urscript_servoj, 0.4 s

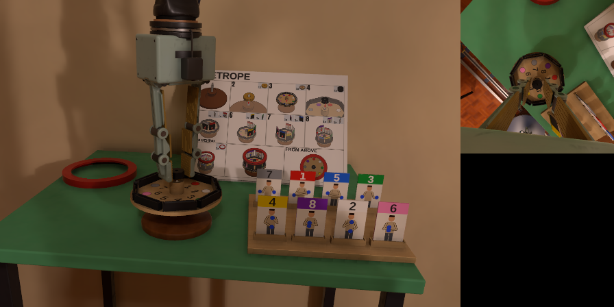R joints -42 49 96 0 35 -1, 642 560 122, 0 0 -100, 68 -73 0, 36. Torso joints 163. Camera -74 413 377, 95 6 -30, 7 -100 3
servoj([-0.7409, 0.8616, 1.6688, 0.0009, 0.6090, -0.0104])
rq_move(202)
set_torso([0.163])

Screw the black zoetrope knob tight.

servoj([-0.7404, 0.8624, 1.6671, 0.0033, 0.6108, -0.6604])
